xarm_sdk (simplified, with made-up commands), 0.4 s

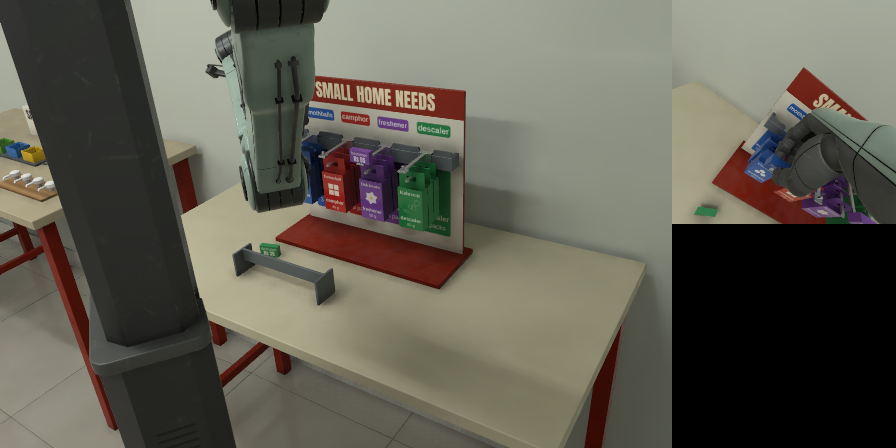R 223 630 1047, 0 0 -100, 83 56 0, 8, tips 19 41 148, 30 68 150, 8 69 149, -13 52 67. Base. Camera -78 -659 1522, 26 84 -47, 94 -34 -9
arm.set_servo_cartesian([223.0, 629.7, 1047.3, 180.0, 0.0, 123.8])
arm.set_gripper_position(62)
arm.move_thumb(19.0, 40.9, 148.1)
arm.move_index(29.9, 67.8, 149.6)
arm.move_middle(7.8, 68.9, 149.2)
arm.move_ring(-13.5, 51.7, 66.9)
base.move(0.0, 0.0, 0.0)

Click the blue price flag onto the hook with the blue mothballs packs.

arm.set_servo_cartesian([222.5, 629.7, 1049.5, 180.0, 0.0, 123.8])
arm.set_gripper_position(0)
arm.move_thumb(21.8, 62.2, 140.9)
arm.move_index(28.2, 56.9, 146.0)
arm.move_middle(7.3, 59.5, 145.1)
arm.move_ring(-13.5, 51.7, 66.8)
base.move(0.1, 0.0, 0.0)
